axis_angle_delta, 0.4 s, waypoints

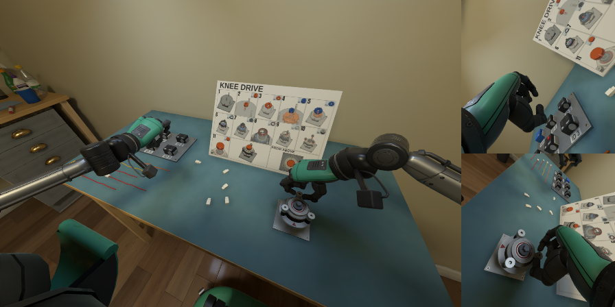R 418 -37 67, -1 -2 -100, 15 99 -2, 7, tips 17 30 107, 18 60 107, 7 45 63, -10 43 56, -22 42 51. L 456 435 141, 63 34 -70, -78 24 -58, 9, tips 18 -30 107, 18 -64 108, 6 -44 74, -10 -40 66, -22 -39 59. Base. Head 22 36. Camera 134 33 454, 67 30 -67, 37 -93 -5

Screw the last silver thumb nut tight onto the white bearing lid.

right position: 0.1 0.3 0.1; rotation: 0.02 0.01 1.00 53.1; gripper: 0.8; thumb: 0.0 0.0 -0.1; index: -0.1 0.2 0.1; middle: 0.0 -0.1 0.3; ring: 0.0 -0.1 0.2; little: 0.0 -0.1 0.2
left position: 0.1 0.0 0.0; gripper: 0.9; thumb: 0.1 0.0 0.0; index: 0.0 0.0 0.0; middle: 0.0 0.0 0.0; ring: 0.0 0.0 -0.1; little: 0.0 0.0 0.0
base: 0.0 0.0 0.0
